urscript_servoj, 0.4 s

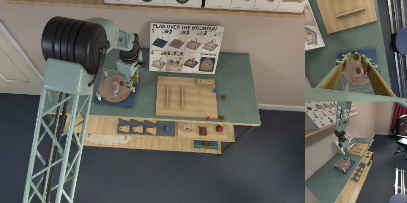R joints 10 53 88 0 39 103, 894 -149 925, 0 0 -100, -92 38 0, 43. Torso joints 224. Base. Camera 219 -289 2021, 46 2 -89, 6 -100 1
servoj([0.1713, 0.9324, 1.5365, 0.0010, 0.6724, 1.7912])
rq_move(192)
set_torso([0.224])
set_base([0.000, 0.000, 0.0000])

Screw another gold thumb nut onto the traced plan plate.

servoj([0.2487, 0.9335, 1.5013, -0.0017, 0.7035, 1.5366])
set_base([0.000, 0.000, -0.0001])
